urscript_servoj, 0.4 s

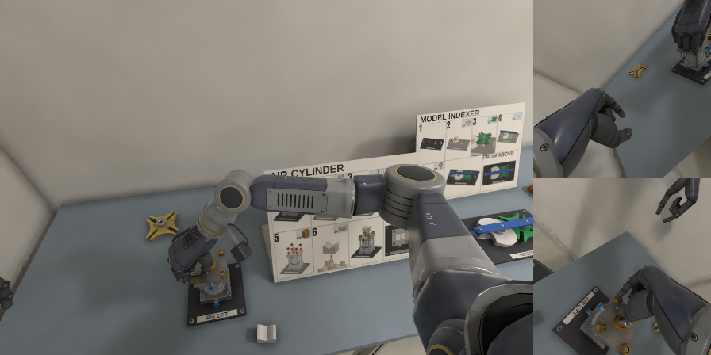R joints 26 75 -93 89 98 -56 -39, 425 35 128, 0 0 -100, -10 100 0, 3, tips 15 34 125, 16 59 125, 6 44 74, -10 40 66, -21 39 59. L joints 98 85 -83 118 89 -61 -1, 398 334 232, 0 0 -100, -94 34 -1, 12, tips 15 -28 124, 15 -66 125, 7 -44 74, -10 -40 66, -21 -39 60. Torso joints 654. Base. Head -18 42. Camera 113 -24 672, 71 -23 -67, -31 -95 0
servoj([0.4520, 1.3112, -1.6239, 1.5471, 1.7056, -0.9814, -0.6880]) # right
rq_move(247) # right
set_thumb([0.015, 0.034, 0.125]) # right
set_index([0.016, 0.059, 0.125]) # right
set_middle([0.006, 0.044, 0.074]) # right
set_ring([-0.010, 0.040, 0.066]) # right
set_little([-0.021, 0.039, 0.059]) # right
servoj([1.7107, 1.4798, -1.4504, 2.0545, 1.5543, -1.0666, -0.0154]) # left
rq_move(224) # left
set_thumb([0.015, -0.028, 0.124]) # left
set_index([0.015, -0.066, 0.125]) # left
set_middle([0.007, -0.044, 0.074]) # left
set_ring([-0.010, -0.040, 0.066]) # left
set_little([-0.021, -0.039, 0.060]) # left
set_torso([0.654])
set_base([0.000, 0.000, 0.0000])
set_head([-0.3125, 0.7328])

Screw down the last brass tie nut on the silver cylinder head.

servoj([0.4997, 1.3457, -1.7191, 1.7779, 1.1759, -0.8458, 0.2437]) # right
rq_move(254) # right
set_thumb([0.017, 0.052, 0.118]) # right
set_index([0.019, 0.043, 0.120]) # right
set_middle([0.006, 0.043, 0.071]) # right
set_ring([-0.010, 0.040, 0.063]) # right
set_little([-0.021, 0.039, 0.057]) # right
servoj([1.7098, 1.4809, -1.4490, 2.0538, 1.5556, -1.0675, -0.0150]) # left
rq_move(226) # left
set_middle([0.007, -0.043, 0.074]) # left
set_little([-0.021, -0.039, 0.059]) # left
set_base([0.000, 0.000, -0.0003])
set_head([-0.3100, 0.7330])
